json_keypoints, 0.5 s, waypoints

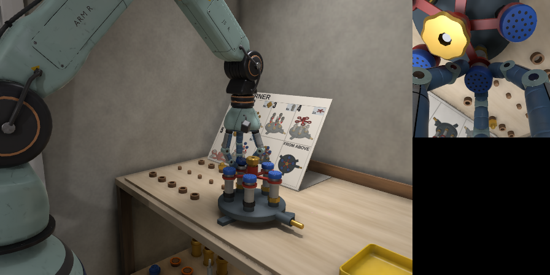R 493 11 124, -1 0 -100, -33 94 0, 24, tips 0 -25 146, 15 9 145, -15 9 145. Camera -91 -538 379, 63 74 -23, 76 -65 0
{"arm": {"points": [494.3, 11.6, 243.8, 500.6, -9.3, 123.8, 486.2, 31.9, 123.8], "thumb": [0.0, -25.1, 146.0], "index": [15.0, 8.9, 145.4], "middle": [-14.5, 8.5, 145.5]}}

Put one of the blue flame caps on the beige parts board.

{"arm": {"points": [479.2, 82.5, 253.7, 482.1, 71.5, 133.7, 474.7, 92.9, 133.7], "thumb": [0.0, -20.1, 144.0], "index": [8.4, 4.1, 143.4], "middle": [-7.6, 4.8, 143.2]}}
